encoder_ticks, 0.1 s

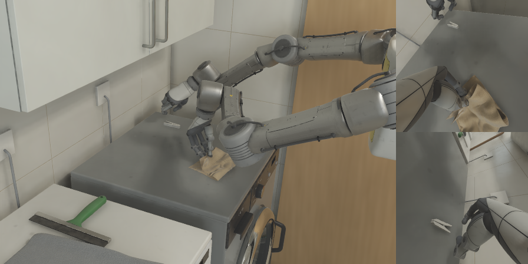R joints 77 32 -140 33 48 25 37, 908 -299 57, 51 -23 -83, 42 91 0, 19, tips 16 26 122, 18 75 123, 7 47 80, -11 43 71. L joints 61 11 -61 75 50 -85 47, 641 -69 41, -41 16 -90, -84 32 44, 0, tips 17 -42 135, 25 -55 136, 6 -54 136, -11 -51 132. Torso joints 803. Camera 135 1238 787, 35 -83 -43, -91 -40 4
2923,2407,456,2426,2592,2331,2467,19,16,26,122,18,75,123,7,47,80,-11,43,71,2737,2174,1351,2899,2615,1080,2584,0,17,-42,135,25,-55,136,6,-54,136,-11,-51,132,803

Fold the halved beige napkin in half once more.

2923,2407,458,2428,2592,2330,2466,19,15,26,122,18,75,123,7,47,80,-11,43,71,2751,2147,1350,2820,2644,1087,2551,0,18,-54,131,24,-49,134,6,-48,134,-11,-51,132,803
